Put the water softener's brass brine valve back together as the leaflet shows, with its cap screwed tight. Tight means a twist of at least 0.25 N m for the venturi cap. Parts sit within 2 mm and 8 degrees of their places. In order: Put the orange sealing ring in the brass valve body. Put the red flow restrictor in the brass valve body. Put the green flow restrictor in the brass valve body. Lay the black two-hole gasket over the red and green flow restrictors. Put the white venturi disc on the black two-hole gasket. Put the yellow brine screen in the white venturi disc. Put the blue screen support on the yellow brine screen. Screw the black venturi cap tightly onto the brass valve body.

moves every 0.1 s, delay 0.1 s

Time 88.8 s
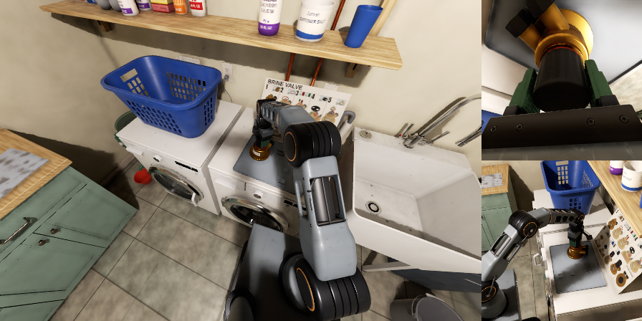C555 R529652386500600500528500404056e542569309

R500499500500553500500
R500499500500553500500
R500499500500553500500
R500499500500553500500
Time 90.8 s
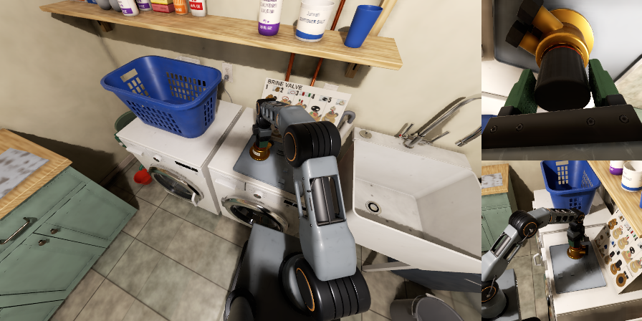C555 R529651387500600500524500403065e542569309

R501500500500447500500
R500500500500447500500
R500500499499447500500
R500500499499447500500
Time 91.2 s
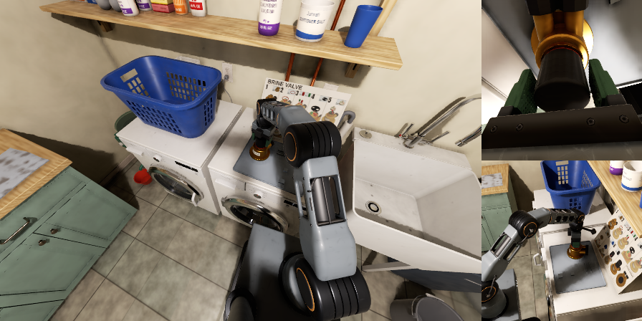C555 R529651386500600500586500448065e542569309

R500500500500448500500
R500500501501448500500
R500500500500447500500
R500500500500447500500
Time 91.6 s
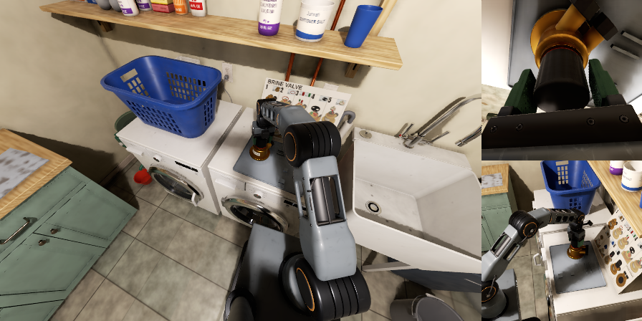C555 R529651386500600500597500524065e542569309

R500500500500447500500
R500500500500447500500
R500499500500447500500
R500499500500448500500
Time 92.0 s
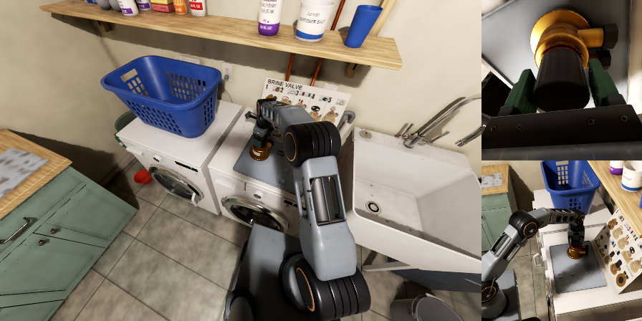C555 R530651386500600500551500586065e542569309

R500500500500448500500
R500500500500447500500
R500500500500447500485
R500500500500447500500
